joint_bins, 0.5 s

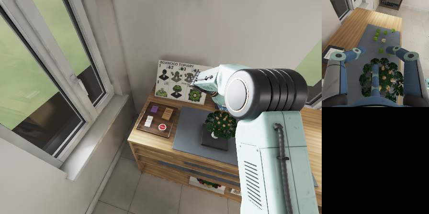R joints -18 44 82 -62 77 -118, 596 -28 1072, 15 -84 -52, -94 5 -34, 57, tips 0 -37 147, 32 19 147, -31 18 147. Torso joints 320. Base. Head 15 48. Camera 44 230 1570, 65 17 -74, 26 -97 0

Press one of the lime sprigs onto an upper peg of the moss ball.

153 117 125 170 111 144 100 128 129 128 127 127 128 128 128 128 128 128 128 128 128 128
